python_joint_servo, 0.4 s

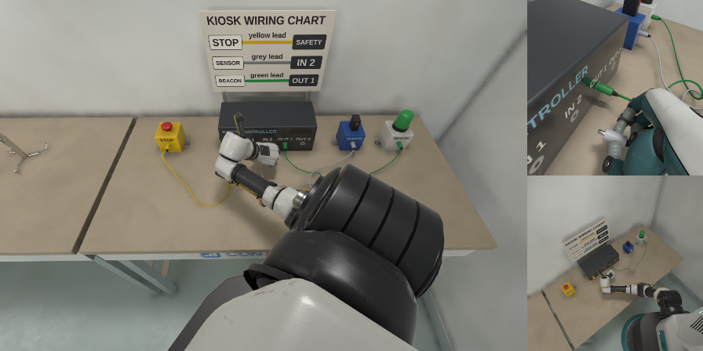R joints 8 27 73 -16 -94 143, 355 -573 42, 28 -33 -90, -77 -64 0, 1, tips 18 36 106, 18 59 108, 6 45 63, -10 43 56, -22 42 50. Torso joints 433. Base. Head -57 53. Camera 33 -67 727, 33 -50 -80, -84 -55 0
arm.servo_j([0.137, 0.469, 1.282, -0.274, -1.635, 2.489])
arm.gripper.move(0.001)
arm.move_thumb(0.018, 0.036, 0.106)
arm.move_index(0.018, 0.059, 0.108)
arm.move_middle(0.006, 0.045, 0.063)
arm.move_ring(-0.010, 0.043, 0.056)
arm.move_little(-0.022, 0.042, 0.050)
torso.move(0.433)
base.move(0.000, 0.000, 0.000)
head.move(-0.988, 0.925)

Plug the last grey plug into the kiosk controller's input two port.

arm.servo_j([0.194, 0.459, 1.177, -0.272, -1.648, 2.559])
arm.gripper.move(0.000)
arm.move_thumb(0.020, 0.057, 0.092)
arm.move_index(0.022, 0.038, 0.093)
arm.move_little(-0.021, 0.042, 0.050)
